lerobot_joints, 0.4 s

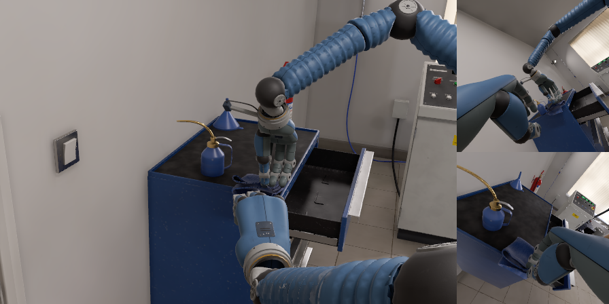R joints 119 19 41 83 107 82 -39, 735 -293 211, 0 14 -99, -5 -99 -14, 0, tips 27 65 198, 39 86 201, 8 75 197, -22 81 194. L joints 104 51 45 109 -110 33 13, 650 75 247, 32 -70 -64, -27 58 -77, 35, tips 26 -45 198, 37 -105 200, 7 -105 199, -22 -106 194. Torso joints 334. Camera 411 1042 840, 30 -88 -37, -94 -33 4
{"right_j1.pos": 119.3, "right_j2.pos": 19.1, "right_j3.pos": 41.1, "right_j4.pos": 82.9, "right_j5.pos": 106.5, "right_j6.pos": 82.2, "right_j7.pos": -38.9, "right_grip.pos": 0, "right_thumb_x.pos": 27.0, "right_thumb_y.pos": 65.5, "right_thumb_z.pos": 197.8, "right_index_x.pos": 39.3, "right_index_y.pos": 85.9, "right_index_z.pos": 201.1, "right_middle_x.pos": 7.7, "right_middle_y.pos": 74.7, "right_middle_z.pos": 196.6, "right_ring_x.pos": -22.1, "right_ring_y.pos": 81.1, "right_ring_z.pos": 193.7, "left_j1.pos": 103.9, "left_j2.pos": 51.0, "left_j3.pos": 45.1, "left_j4.pos": 109.4, "left_j5.pos": -109.7, "left_j6.pos": 33.5, "left_j7.pos": 13.3, "left_grip.pos": 22, "left_thumb_x.pos": 26.2, "left_thumb_y.pos": -44.6, "left_thumb_z.pos": 197.9, "left_index_x.pos": 36.9, "left_index_y.pos": -104.9, "left_index_z.pos": 200.0, "left_middle_x.pos": 7.0, "left_middle_y.pos": -105.2, "left_middle_z.pos": 199.2, "left_ring_x.pos": -22.0, "left_ring_y.pos": -105.6, "left_ring_z.pos": 194.1, "t1.pos": 333.7}

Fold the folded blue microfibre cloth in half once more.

{"right_j1.pos": 120.7, "right_j2.pos": 17.1, "right_j3.pos": 40.0, "right_j4.pos": 83.0, "right_j5.pos": 105.9, "right_j6.pos": 85.3, "right_j7.pos": -38.2, "right_grip.pos": 0, "right_thumb_x.pos": 30.8, "right_thumb_y.pos": 98.2, "right_thumb_z.pos": 184.1, "right_index_x.pos": 36.1, "right_index_y.pos": 63.6, "right_index_z.pos": 191.9, "right_middle_x.pos": 8.1, "right_middle_y.pos": 70.9, "right_middle_z.pos": 194.4, "right_ring_x.pos": -22.1, "right_ring_y.pos": 81.6, "right_ring_z.pos": 193.7, "left_j1.pos": 103.9, "left_j2.pos": 51.0, "left_j3.pos": 45.1, "left_j4.pos": 109.4, "left_j5.pos": -109.7, "left_j6.pos": 33.5, "left_j7.pos": 13.3, "left_grip.pos": 22, "left_thumb_x.pos": 26.3, "left_thumb_y.pos": -44.6, "left_thumb_z.pos": 197.9, "left_index_x.pos": 36.9, "left_index_y.pos": -105.2, "left_index_z.pos": 200.0, "left_middle_x.pos": 7.0, "left_middle_y.pos": -105.2, "left_middle_z.pos": 199.2, "left_ring_x.pos": -22.0, "left_ring_y.pos": -105.7, "left_ring_z.pos": 194.1, "t1.pos": 333.8}
